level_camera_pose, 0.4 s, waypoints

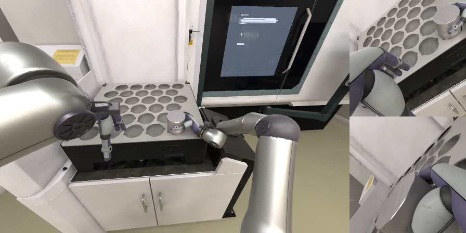R -10 385 573, -100 1 1, 1 -16 99, 91, tips 13 -6 135, 27 104 137, 5 100 138, -17 104 133. L -188 265 289, 0 100 0, 10 0 -100, 106, tips 17 12 136, 28 -115 137, 5 -116 138, -18 -116 134. Camera 1466, 0 53 85, 100 0 0
R498596393400501501501484599091t500500500i500500500m500500500r500500500 L453566322500600500510500400106t500500500i500500500m500500500r500500500

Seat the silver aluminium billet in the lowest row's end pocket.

R498597393400502501501485599095t500499500i500501500m500501500r500501500
